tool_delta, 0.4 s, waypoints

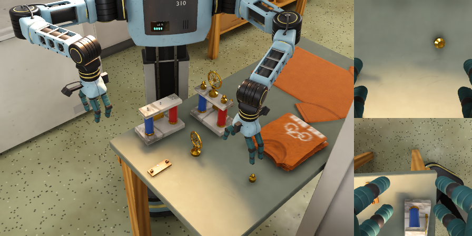R -254 745 856, 0 100 0, -61 0 79, 49, tips 19 -33 131, 19 33 131, -19 32 131, -19 -32 131. L 214 851 802, -1 100 1, 58 1 -81, 112, tips 18 64 131, 19 -64 131, -19 -64 131, -19 64 131. Base. Camera 985, 0 67 74, 100 0 0

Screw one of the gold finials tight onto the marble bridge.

R500500500500500500501t500501500i500500500m500500500r500500500 L516555537498500500500t500501500i500499500m500499500r500501500 B500500500
